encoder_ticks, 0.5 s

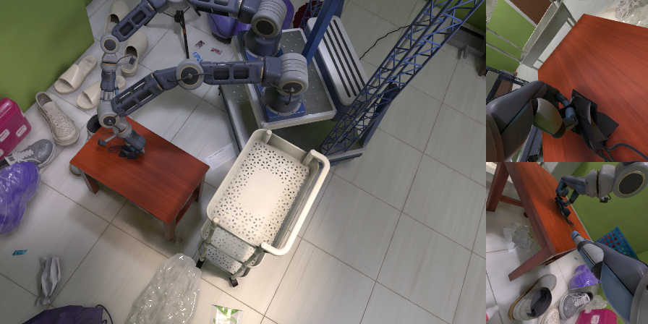R joints 34 90 61 62 -29 42 -74, 830 -99 373, 2 10 -99, 36 93 10, 27, tips 47 87 62, 22 122 80, 4 131 84, -14 119 85. L joints -17 89 -47 39 29 89 137, 783 164 366, 5 -3 -100, 81 -58 6, 0, tips 15 -32 90, 16 -44 92, 6 -38 53, -8 -35 47. Torso joints 156. Camera 794 878 1842, -25 -35 -90, -95 28 16
2435,3072,2743,2751,1723,2524,1207,27,47,87,62,22,122,80,4,131,84,-14,119,85,1859,3063,1516,2489,2373,3060,3602,0,15,-32,90,16,-44,92,6,-38,53,-8,-35,47,156

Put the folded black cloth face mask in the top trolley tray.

2435,3072,2743,2751,1723,2524,1207,26,47,87,62,22,122,80,4,130,85,-14,120,84,1856,3054,1514,2492,2367,3064,3594,0,16,-40,85,18,-34,85,6,-38,52,-8,-36,47,156
